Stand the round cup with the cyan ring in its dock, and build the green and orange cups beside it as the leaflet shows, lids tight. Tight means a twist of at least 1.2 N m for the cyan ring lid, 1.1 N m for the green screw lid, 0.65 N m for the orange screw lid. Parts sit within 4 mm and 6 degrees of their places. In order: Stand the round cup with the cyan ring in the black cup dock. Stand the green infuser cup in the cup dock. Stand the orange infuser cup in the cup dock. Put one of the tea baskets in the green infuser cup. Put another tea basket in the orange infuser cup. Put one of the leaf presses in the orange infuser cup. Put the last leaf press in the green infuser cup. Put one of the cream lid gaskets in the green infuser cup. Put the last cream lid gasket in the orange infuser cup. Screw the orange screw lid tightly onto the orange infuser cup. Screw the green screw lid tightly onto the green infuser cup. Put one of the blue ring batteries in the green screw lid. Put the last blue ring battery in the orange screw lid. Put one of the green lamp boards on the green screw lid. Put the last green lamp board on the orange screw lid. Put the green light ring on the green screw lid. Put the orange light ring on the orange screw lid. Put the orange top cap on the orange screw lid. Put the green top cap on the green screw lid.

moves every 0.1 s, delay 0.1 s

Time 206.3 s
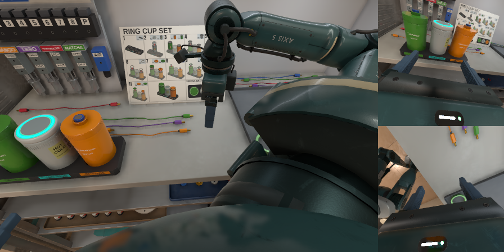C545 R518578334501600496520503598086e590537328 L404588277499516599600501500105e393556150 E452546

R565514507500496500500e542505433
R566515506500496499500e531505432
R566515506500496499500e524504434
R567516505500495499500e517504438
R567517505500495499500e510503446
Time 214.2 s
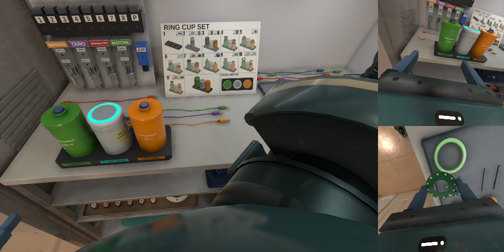C545 R616596343500600497494503600071e613539270 L404589277499516599600501501105e393556150 E452546

R436485498e500497502
R435484498500500503500e500497508
R435484498500500503500e500497513
R436484496500500503500e499498519
R436484496499500503500e499499525
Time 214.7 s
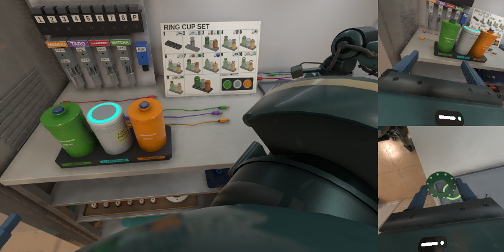C545 R583588342496600497494503600071e613537272 L404589277499516599600501501105e393556150 E452546

R436484497499500503500
R436484497500500503500
R436484496500500503500
R436483497500500503500e489501548
R436483498499500503500e483502555
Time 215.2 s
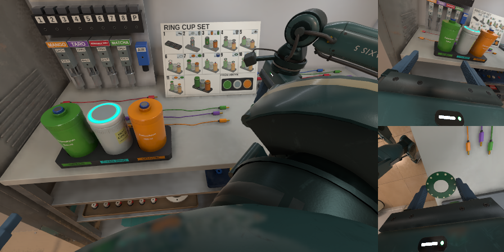C545 R550580340492600496494503600071e612535289 L404589277499516599600501501105e393556150 E452546

R434483499500500503500e476502560
R433483498500500503500
R433484497500500503500
R434487496499500504500
R435489496
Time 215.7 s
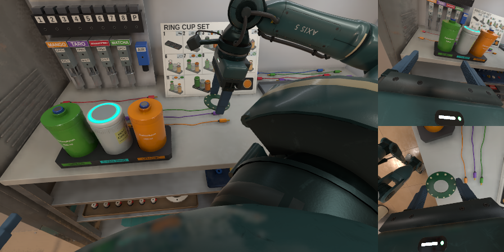C545 R515571339488599496494504600071e597536320 L404589277499516599600501501105e393556150 E452546

R435490497500500503500
R435492497500500503500
R435493497500500503500
R435494497500500503500e437500525
R434495497500500503500e437496519
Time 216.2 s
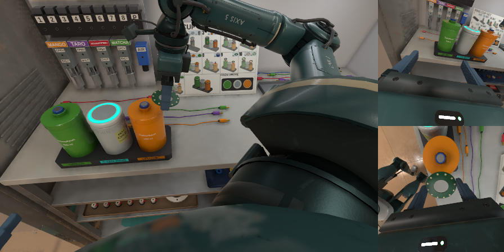C545 R481567337483598495494504600071e567538344 L404589277499516599600501501105e393556150 E452546

R434497497501500503500
R433498498501500503500
R433500499
R433502499500500502500
R435505499500500502500
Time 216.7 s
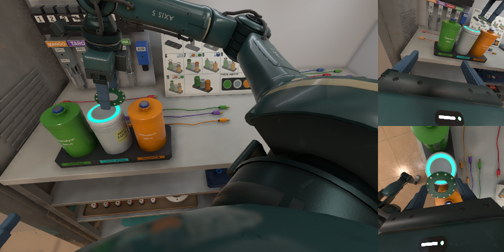C545 R443565336480598494494505600071e527536350 L404588277499516599600501501105e393556150 E452546

R438508500501500503500
R445508500
R454507499
R467505499
R478503499
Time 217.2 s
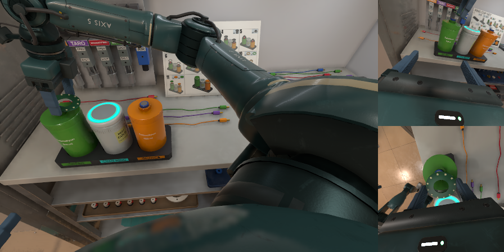C545 R418569334478597494493504600071e506536344 L404588277499516599600501501105e393556150 E452546

R490501501
hold
hold
hold
hold
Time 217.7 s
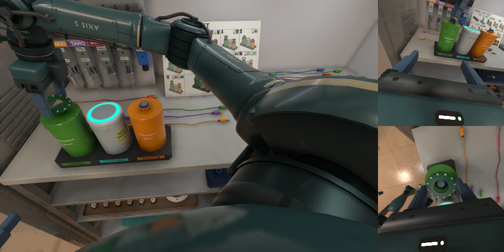C545 R414569334477597495493503600071e501535342 L404588277499516599600501500105e393556150 E452546

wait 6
R501505500
R501511499
R500512499
R499509499
R497505499500500499500
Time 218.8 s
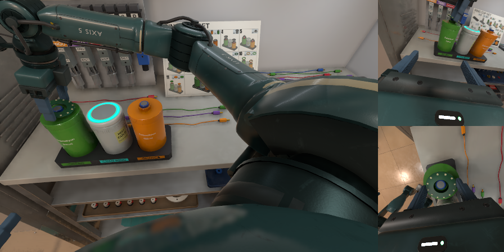C545 R414573334477597495493503600071e502537342 L404588277499516599600501500105e393556150 E452546

R495503499500500497500
R496503500500500492500
R499505500501500487500
R501506500502500485500
R503506500502500486500
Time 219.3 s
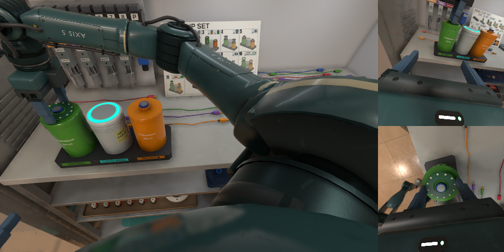C545 R413575334491600496494504600071e495536339 L404588277499516599600501501105e393556150 E452546

R503504500501500491500
hold
hold
R502504500499500500514
R502504500500500499509
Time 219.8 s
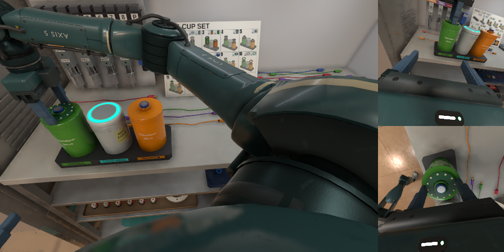C545 R413576334501600497494503600073e489534335 L404588277499516599600501501105e393556150 E452546

R502504501500500499500
hold
R500501501
R500491500
R502480499
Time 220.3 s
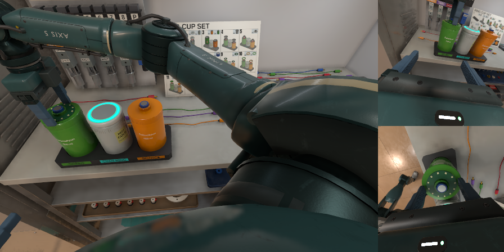C545 R414576334502600497494504600080e489534335 L404588277499516599600501500105e393556150 E452546

R512474500
R526477502
R543483505e542488524
R556488507500500500506e553490527
R564493507e561489525
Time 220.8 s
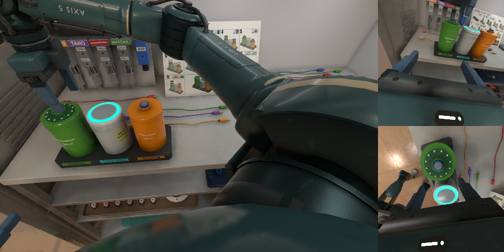C545 R430564335501600497494503600080e504528343 L404588277499516599600501500105e393555150 E452546

R566498507e566495521
R567500507e565498515
R568503507
R568504506
R567505505
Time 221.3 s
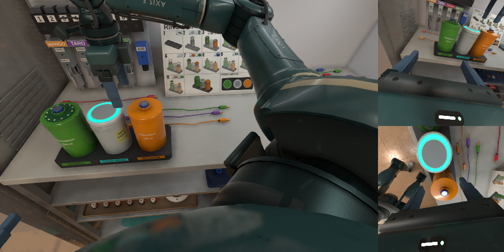C545 R464564339501600497494503600086e538528350 L404588277499516599600501500105e393556150 E452546

R567508506
R568510506
R567511506
R566511506
R565513506
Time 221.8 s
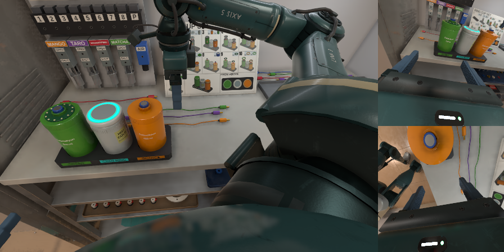C545 R495569341501600497494503600086e566533344 L404588277499516599600501500105e393556150 E452546

R566514506
R566515506
R565516506
R564516507
R563516506e535508445
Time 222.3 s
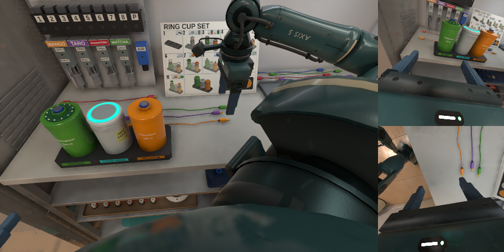C545 R530576344501600497494503600086e597539321 L404588277499516599600501500105e393556150 E452546

R563516506e527508447
R562517506e521507450
R563519506e515505454
R563522506e511505458
R562522507e508502464
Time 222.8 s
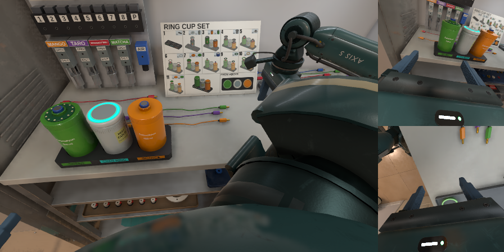C545 R563586347501600497494504600086e610542293 L404588277499516599600501500105e393556150 E452546

R561520507e505503471
R562519507e503502478
R563519506e502501482
R564519506e501502489
R563519507e500503496
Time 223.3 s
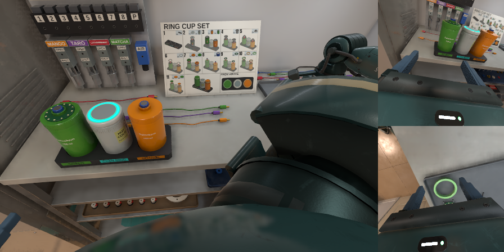C545 R599597351501600496494504600086e613543278 L404588277499516599600501500105e393555150 E452546

R563520508e499506503
R560519508e499504511
R554517508e498506512
R546513506
R534508505
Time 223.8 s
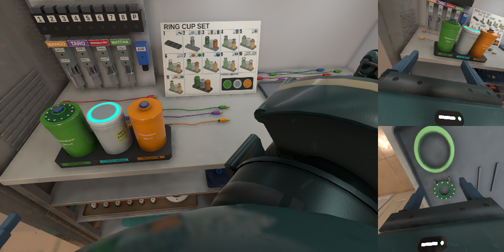C545 R627606353501600496494504600086e612546281 L404588277499516599600501500105e393556150 E452546

R522505504
R510502504
hold
hold
hold
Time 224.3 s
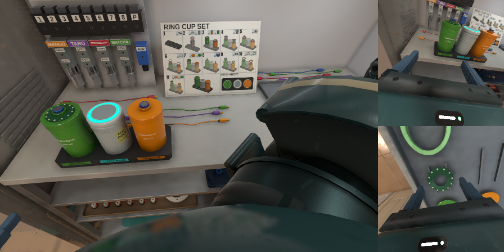C545 R635608354501600497494503600086e612547285 L404588277499516599600501501105e393556150 E452546

hold
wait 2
R500508499
R500517498
R500519499
R500515500
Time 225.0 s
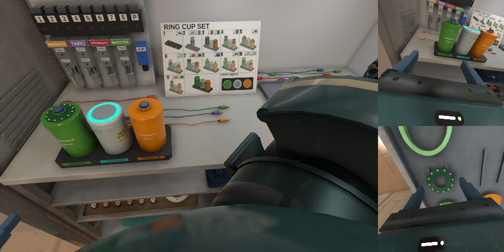C545 R635611354502600497494503600086e612548285 L404588277499516599600501500105e393556150 E452546

hold
R500503500
hold
R500500500500500500475
hold
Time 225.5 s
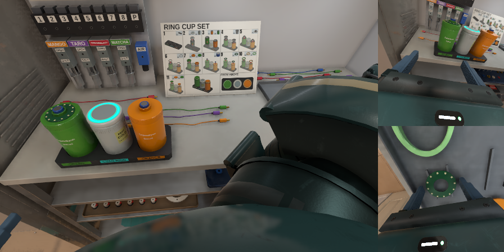C545 R635616354502600497494503600086e611549285 L404588277499516599600501500105e393556150 E452546

hold
hold
hold
hold
R500495500
R500486500
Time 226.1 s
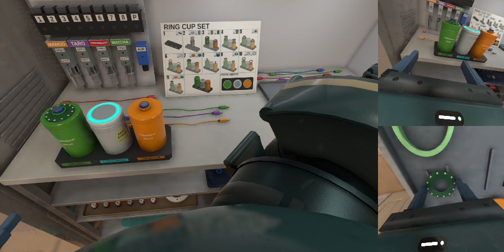C545 R635615354502600497494503600071e611549285 L404588277499516599600501500105e393556150 E452546

R500481500
R500481500
R500487500
hold
hold
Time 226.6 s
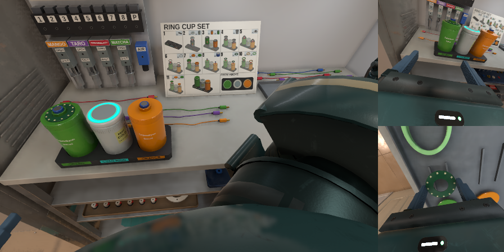C545 R635607354502600497494503600071e612545285 L404588277499516599600501501105e393556150 E452546

hold
R487497499
R472493497500500501500
R455488495
R444485494499500502500e502496488
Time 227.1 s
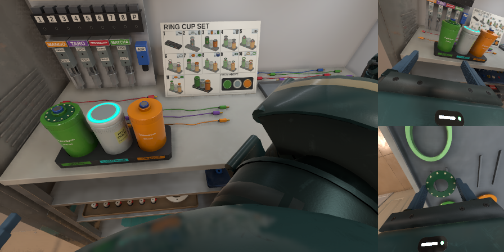C545 R629606354502600497494503600071e612545282 L404588277499516599600501500105e393556150 E452546

R438484495499500503500e501498490
R436483495499500504500e500501496
R435482494500500504500
R436483492500500504500
R437482493499500504500e500499508
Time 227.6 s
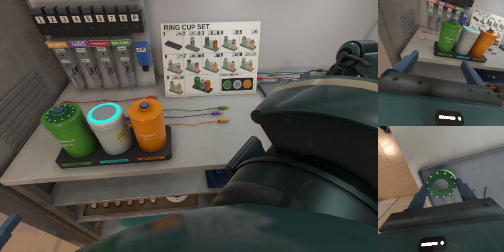C545 R595597350497600497494503600071e613543278 L404589277499516599600501500105e393556150 E452546

R437481495499500504500e498502517
R437482496499500504500e497502522
R437482496500500504500e496498526
R437482493500499504500e494499529
R436481491499499504500e492499534
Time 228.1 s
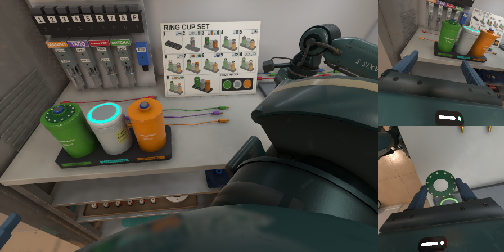C545 R566588348492600496494503600071e612542286 L404589277499516599600501501105e393556150 E452546

R437481492499500504500e490498537
R438482493499500504500e485497543
R437482494500500504500e479495547
R437483494500500504500e473495550
R436482494500500504500
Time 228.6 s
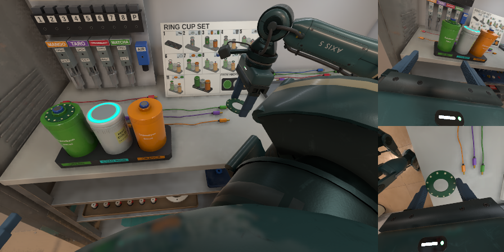C545 R533579344486599495493504600071e605541307 L404589277499516599600501501105e393556150 E452546

R436484494499500504500
R437486494500500503500
R438488495500500503500
R438490495500500503500
R439493495500500503500
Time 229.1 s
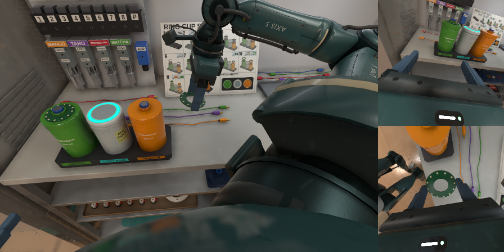C545 R500570341481598495493504600071e584537333 L404588277499516599600501501105e393556150 E452546

R445496495
R454499497500500502500e459493518
R467500498
R479500499
R490501499
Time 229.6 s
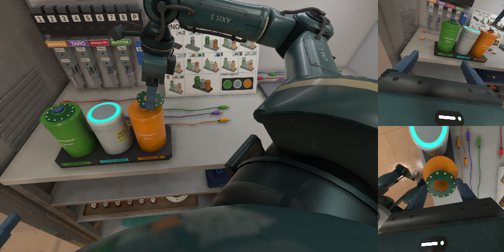C545 R474569339478597494493504600071e561533346 L404588277499516599600501501105e393556150 E452546

R497501499
hold
hold
hold
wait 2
R500505501e502498500
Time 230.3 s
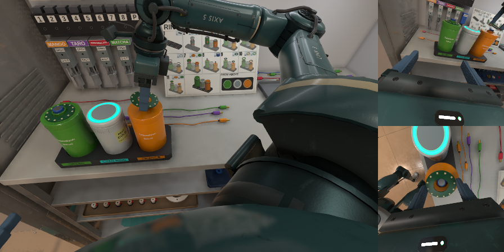C545 R471569339477597495493504600071e558533347 L404588277499516599600501500105e393556150 E452546

R499511501e501499500
R499512501e500501500
R498510500e499502500
R495504500500500499500
R494502500500500497500
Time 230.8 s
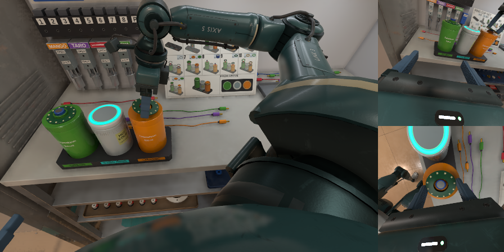C545 R470575339478597495493504600071e559535347 L404590277499516599600501500105e393557150 E452546

R496503501501500492500
R498505500502500487500
R500506500502500485500
R502506500501500486500
R502504500500500492500
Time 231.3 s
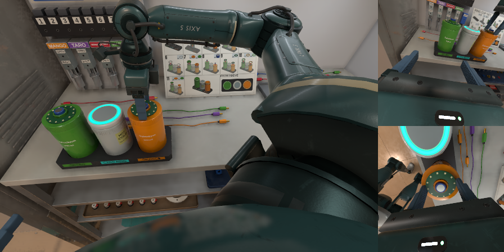C545 R469577339497600496493503600071e548533349 L404590277499516599600501501105e393557150 E452546

R501502500
hold
R501502500500500500500
R501502500500500500514
R500502500500500500509
hold
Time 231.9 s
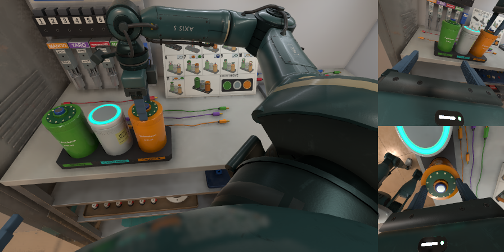C545 R470578339501600497494503600076e545533350 L404590277499516599600501500105e393557150 E452546

hold
R500500500
R501490500
R503480500
R511479502500499500500
R523487503500498500500
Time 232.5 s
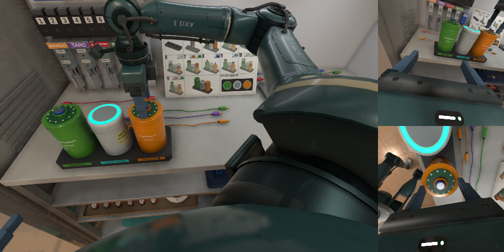C545 R470574339501600497494503600080e545532349 L404590277499516599600501500105e393557150 E452546

R540497504500496500500
R554505505500494500519
R562510505500493500500
R564514506500492499500
R564517506500492499500
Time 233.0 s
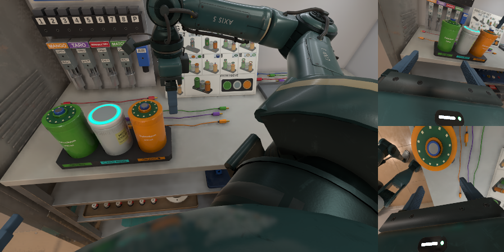C545 R492572341501600497485503599091e567534344 L404590277499516599600501500105e393557150 E452546

R563519506499492499500
R564518506499491500500
R565519506500490500500e550507446
R566519505500490499500e543509443
R565520505500490499500e536508443
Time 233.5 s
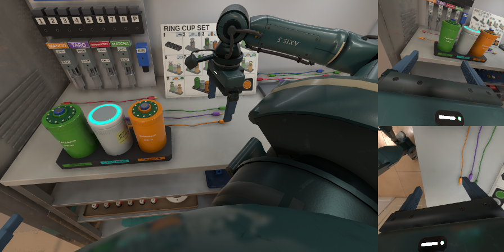C545 R526582344502600497470503595099e597538320 L404590277499516599600501500105e393557150 E452546

R563519507500489499500e527505447
R562519508500489499500e521503451
R561519507500490500500e515501456
R563521505500490500500e511501459
R563521505500491499500e508501465
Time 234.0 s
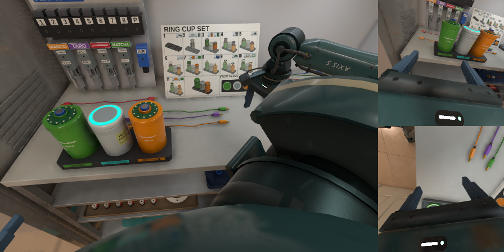C545 R559593347502600497453504588099e610542293 L404590277499516599600501500105e393557150 E452546

R562521505501491499500e504502473
R561521507501492499500e502503481
R559520508500494500500e501504488
R553517508500495500500e500504495
R546514507500496500500
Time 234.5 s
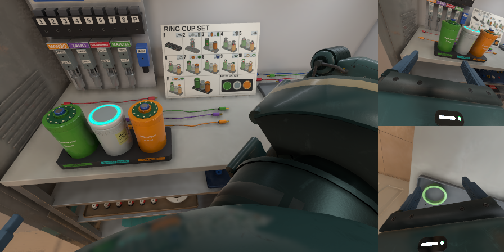C545 R592604350503600498441504580099e613543280 L404590277499516599600501500105e393557150 E452546

R533509504
R521505502
R510502501501500499500
hold
hold
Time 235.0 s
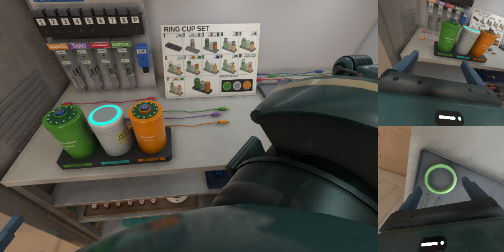C545 R608608352503600498438503578099e613544279 L404591277499516599600501500105e393557150 E452546

hold
hold
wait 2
R500511500
R501521501
R501523501e499509504
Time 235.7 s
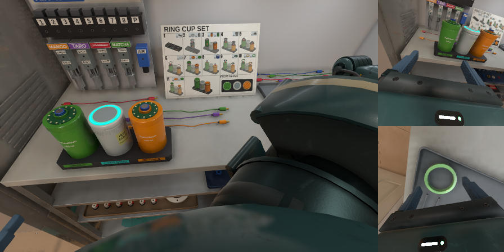C545 R608610352503600498438503578099e613544279 L404591277499516599600501500105e393557150 E452546

R501517500e499510503
R500509500e500504501
R500503500e500500501
hold
R500500500500500500480
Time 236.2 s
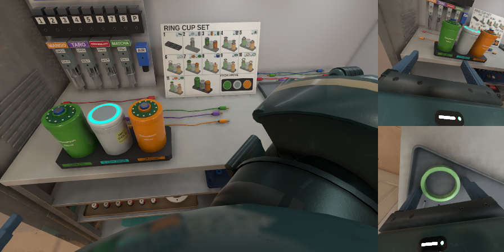C545 R608616352503600498438503578099e613546280 L404590277499516599600501501105e393557150 E452546

hold
hold
hold
R500498500
R500491500
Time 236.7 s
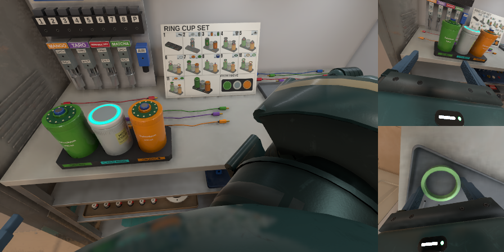C545 R608617352503600498438503578089e612546280 L404590277499516599600501501105e393557150 E452546

R499483499
R499480499
R500483499
R501491500
hold
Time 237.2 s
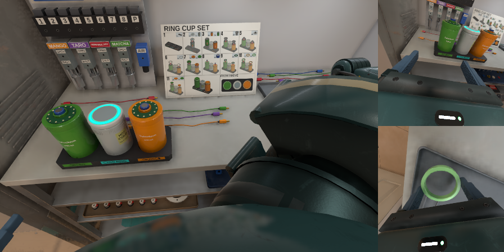C545 R608609352503600498438503578089e613543279 L404590277499516599600501501105e393557150 E452546

hold
hold
R486494499e500501499
R470488498
R455482497500501500500e500498502
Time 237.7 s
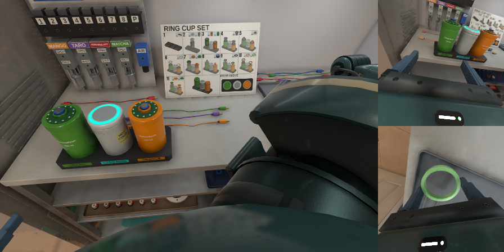C545 R604607351503600498438503578089e613543279 L404590277499516599600501500105e393557150 E452546

R447479495e499498508
R441475494500501500500e499495512
R439473492500502500500e498495517
R438473492e496499524
R439473493499502501500
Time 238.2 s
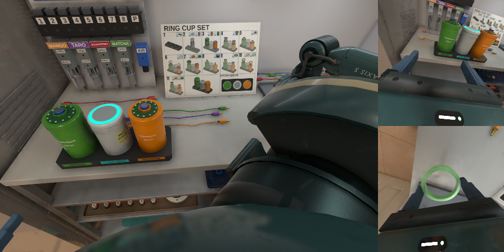C545 R575595348504600499440504580089e613541283 L404590277499516599600501501105e393557150 E452546

R439473495
R439473495499502501500
R438475495500502501500
R437477495500502501500e475499553
R437478495500502500500
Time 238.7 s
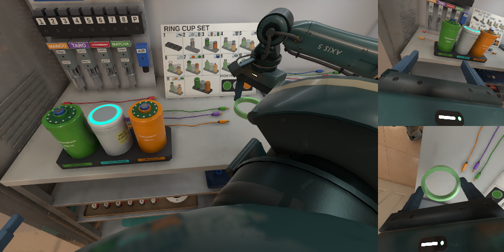C545 R543581346503600498442504582089e607539304 L404590277499516599600501501105e393557150 E452546

R437478495500502500500
R437479494500502500500
R437481493500502501500
R436483493500502501500
R436485494500502501500
